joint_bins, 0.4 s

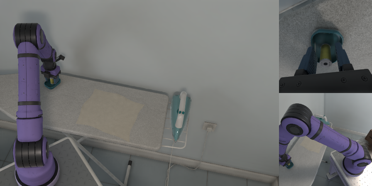R joints 28 46 -4 104 5 30 20, 755 -381 915, 0 0 -100, -82 -58 0, 42. Camera -558 58 2407, 50 -42 -76, -56 -82 8

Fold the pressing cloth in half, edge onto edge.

128 121 127 130 128 133 128 113
